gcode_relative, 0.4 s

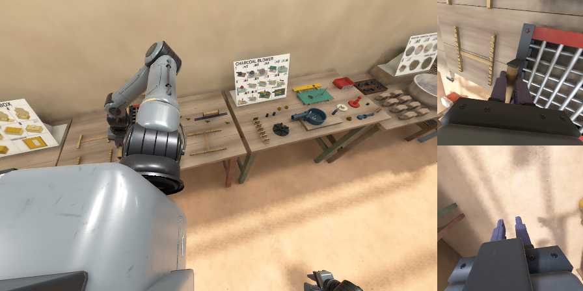R 555 -130 780, 0 -1 -100, 0 -100 1, 24. L -332 542 934, -41 -8 -91, 89 16 -42, 19. Base. Head 85 58. Camera 166 69 1615, 5 53 -85, 100 -9 0

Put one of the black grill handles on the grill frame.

T2 G91 G1 X0.8 Y0.1 Z-5.0 A0.0 B0.0 C0.0 S0.3
